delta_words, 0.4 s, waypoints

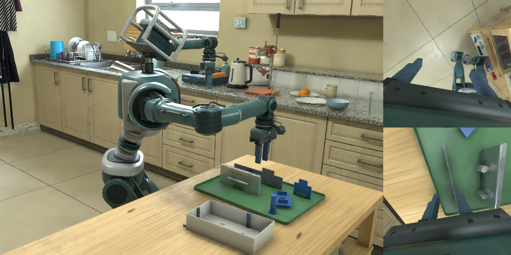R 276 505 1442, 0 100 0, -68 0 -73, 36. L 94 329 2051, 0 100 0, 6 0 -100, 110. Base. Camera 599, 1 26 97, 100 -3 0

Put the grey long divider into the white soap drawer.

R left 14 down 38 near 10 ccw 1 close 18 B500500500
